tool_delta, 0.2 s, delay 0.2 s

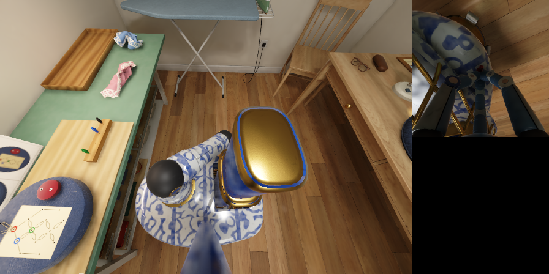R -106 1121 300, 0 100 1, 84 0 55, 0, tips 0 -8 147, 6 3 147, -6 3 147. Base. Head -92 63. Camera 1404, 0 89 45, 100 0 0

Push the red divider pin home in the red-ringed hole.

R501499498t500505498i493497496m507496496 B500500500
